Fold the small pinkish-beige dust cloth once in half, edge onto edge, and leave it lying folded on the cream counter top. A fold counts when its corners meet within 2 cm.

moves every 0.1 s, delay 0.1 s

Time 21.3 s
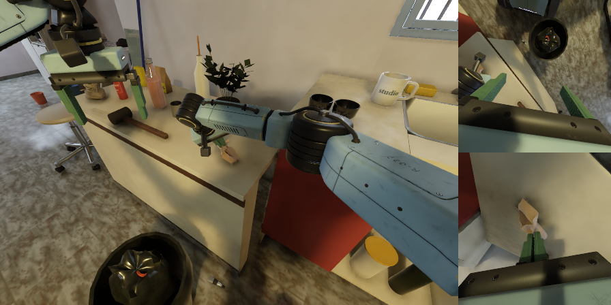C540 R493602383531583545409540489003e538550318 L439550337500600500402500480110e396522283

R491507495
R493505496501500499500
R494504497501500499500
R495503498
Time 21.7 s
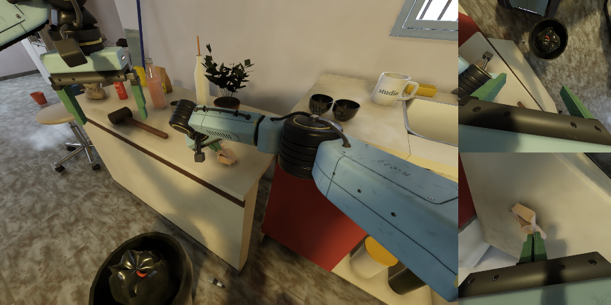C540 R489605381533583546410541490003e534552316 L439549337500600500402500480110e396522283

R497502499
hold
hold
hold
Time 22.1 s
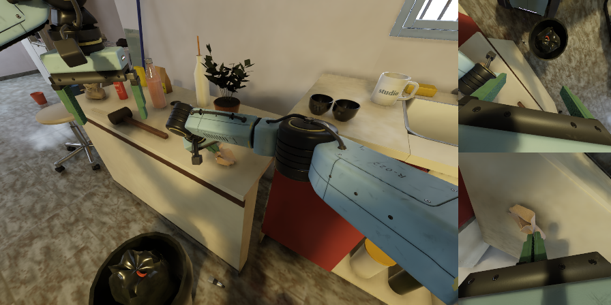C540 R488606381533583546410542490003e533552316 L439549337500600500402500480110e396522283

R499500500
R498500501500499500500
R497500502500498500500
R496500504500497499500
R495500505500497499500
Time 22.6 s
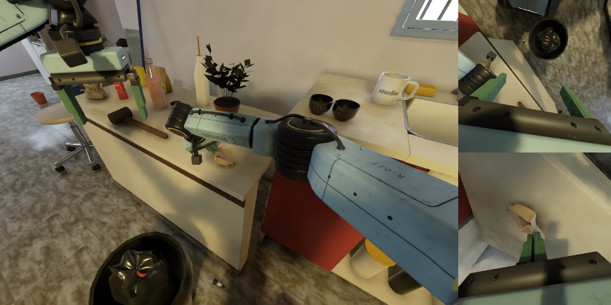C540 R487606382532582547410542487003e531552316 L439549337500600500402500480110e396522282

R494501505500497500500
R493501505500496501500
R492502505500496500500
R492503505500496500500
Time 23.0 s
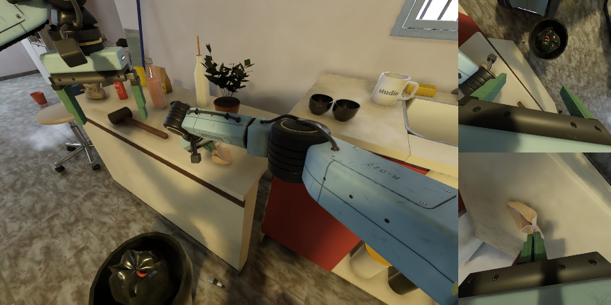C540 R484606384529583548411542483003e529552315 L439549337500600500402500480110e396522283

R493503503500496500500
R494503503500497500500
R495503502500497500500
R496503500
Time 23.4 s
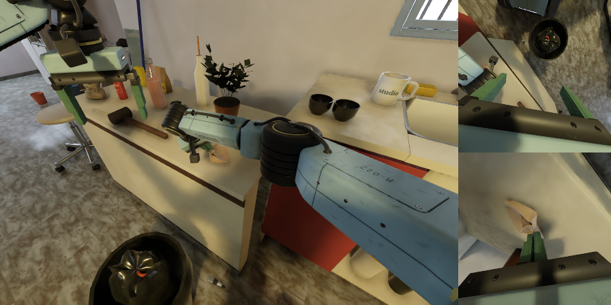C540 R481608385527583550412542478003e525552313 L439550337500600500402500480110e396522283

R498502500500499500500
hold
hold
hold
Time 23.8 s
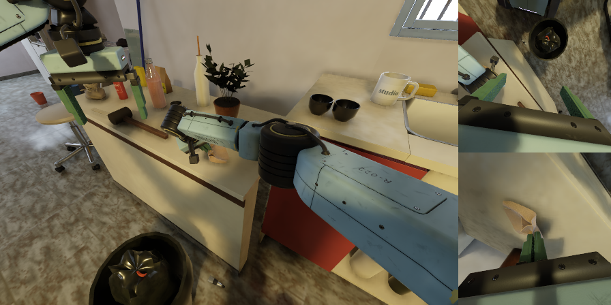C540 R480608385526583550412542477003e524552313 L439549337500600500402500480110e396522282

hold
R500500501500499500500
R499500502
R498501502500498501500
R497501502500496502500
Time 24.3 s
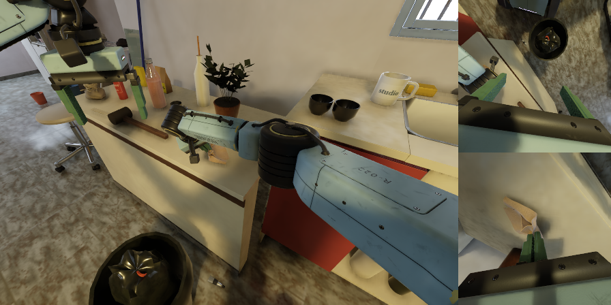C540 R480608386525583550412541475003e525552313 L439550337500600500402500480110e396522283

R498502503499495501500
R497502503499495501500
R495503503500495502500
R496503504500495502500
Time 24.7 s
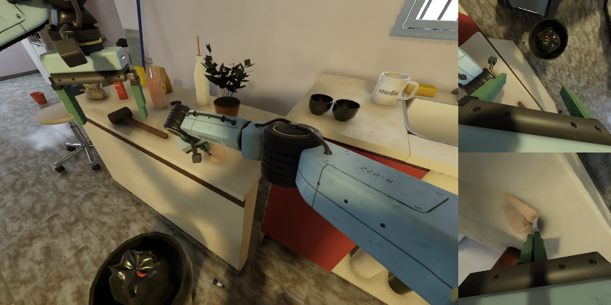C540 R479609387519584551414539468003e526553313 L439550337500600500402500480110e396522283

R497504504499496501500
R497504503499497501500
R497503502500497501500
R499501502500498501500
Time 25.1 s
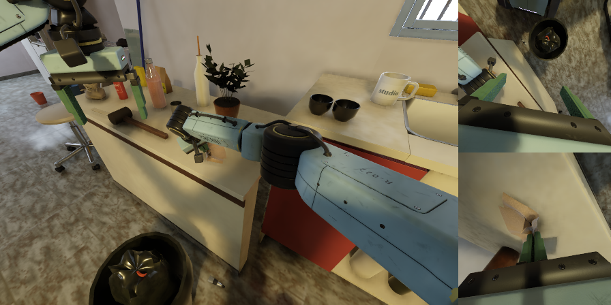C540 R477611388515584551415537464003e526553313 L439550337500600500402500480110e396522283

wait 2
R500500500
hold
R500500500500500500507
hold
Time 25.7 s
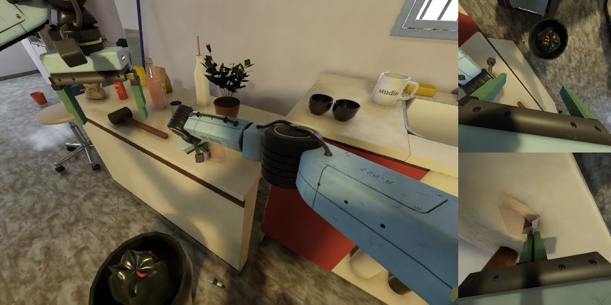C540 R477611389514585552415537463003e526553313 L439549337500600500402500480110e396522282

hold
R499499500
R499499500500500500509
hold
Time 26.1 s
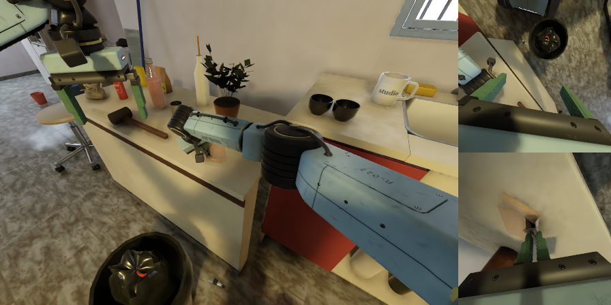C540 R477611389514585551415537463009e526553313 L439549337500600500402500480110e396522282

R500500500500500500509
R500499500
R500499500500500500509
R500499500
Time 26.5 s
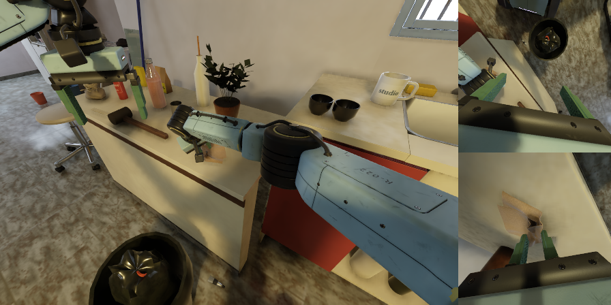C540 R477610389514585552415537463034e526553313 L439550337500600500402500480110e396522283

R500498500
R500497499
R500496497e504495503
R499494496
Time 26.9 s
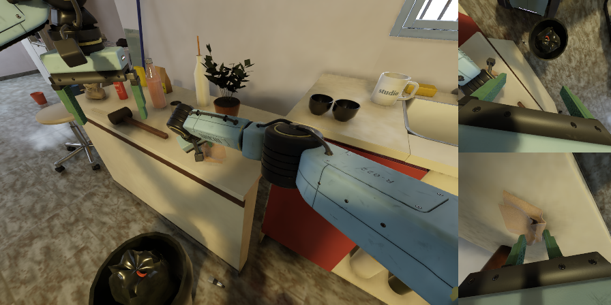C540 R477610388514585552415537463036e526553313 L439550337500600500402500480110e396522283

R499492495499500502500
R499490494498501504500
R501489494497501505500
R502488494496502507500
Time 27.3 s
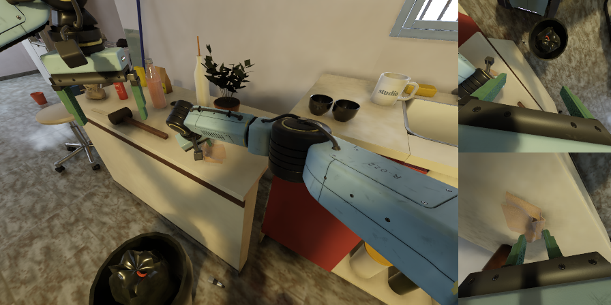C540 R476607386512586550414534463036e530551315 L439550337500600500402500480110e395522282

R502489495495502509500
R504490496494502510500
R506492497494502510500
R507493497494503510500
